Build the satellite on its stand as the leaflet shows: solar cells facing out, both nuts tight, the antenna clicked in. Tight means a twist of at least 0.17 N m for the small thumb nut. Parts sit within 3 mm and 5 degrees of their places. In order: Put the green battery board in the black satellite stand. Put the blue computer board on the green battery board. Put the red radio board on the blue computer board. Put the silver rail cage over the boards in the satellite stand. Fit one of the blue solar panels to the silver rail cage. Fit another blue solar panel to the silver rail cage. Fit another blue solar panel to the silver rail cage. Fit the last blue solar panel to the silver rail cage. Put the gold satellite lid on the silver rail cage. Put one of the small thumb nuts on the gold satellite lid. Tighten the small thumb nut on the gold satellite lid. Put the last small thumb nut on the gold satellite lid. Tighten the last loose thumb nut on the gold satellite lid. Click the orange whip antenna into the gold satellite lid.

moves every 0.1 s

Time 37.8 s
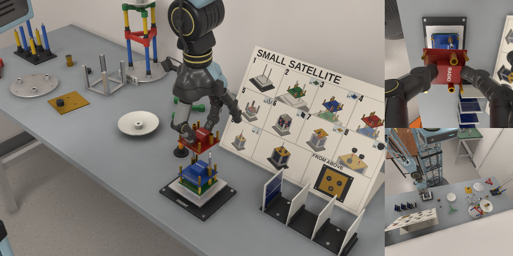C536 R504647445503600503567496574032t500472676i530595676m500527678r470598676e508465422

R499512503
R500504500
R500501499500500500500
hold
hold
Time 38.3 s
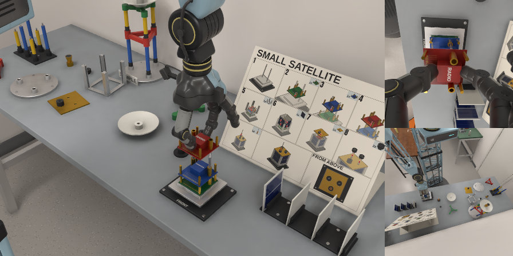C536 R504651446503600503565496576032t500472676i530595676m500527678r470598676e510468421

hold
R499503500500500499500
R499507500
R499509500
R500508500
